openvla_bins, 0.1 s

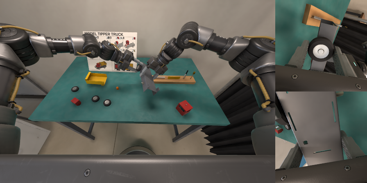R 55 -88 567, -56 57 60, 82 29 50, 70. L 5 -156 589, 81 27 53, 58 -56 -59, 49. Base. Head 0 52. Camera 534, 0 -62 -79

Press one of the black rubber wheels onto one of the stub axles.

128 128 128 128 128 128 138 127 127 127 128 128 128 92 128 128 128 128 128
